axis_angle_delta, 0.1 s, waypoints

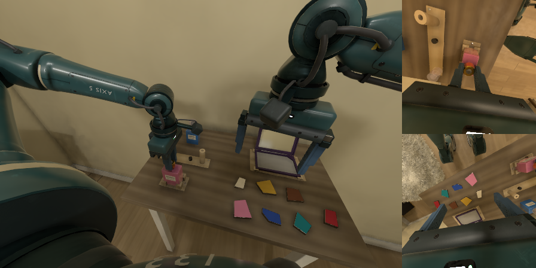R 352 14 1016, 0 0 -100, 0 100 0, 110. L 334 267 883, 0 0 -100, -98 -22 0, 25. Base. Camera 106 40 1227, 71 37 -60, 47 -88 0

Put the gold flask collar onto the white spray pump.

right position: 0.0 0.0 0.0
left position: 0.0 0.0 -0.3; rotation: 0.00 0.00 -1.00 9.9; gripper: 1.9
base: 0.0 0.0 0.0
